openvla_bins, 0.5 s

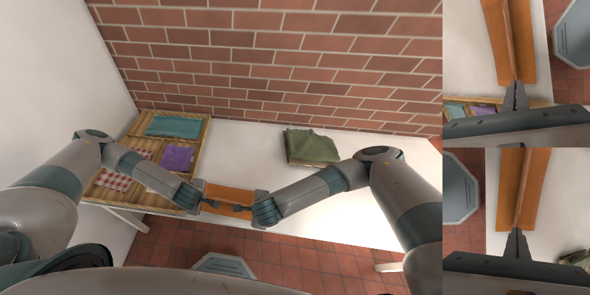R 150 263 708, 8 31 95, 18 -94 29, 3. L -84 227 737, 8 31 95, -19 94 -29, 3. Base. Head 8 50. Camera 1577, 0 -64 -77

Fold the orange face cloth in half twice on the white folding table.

116 142 120 134 128 128 0 115 140 122 134 129 127 0 128 128 128 128 128
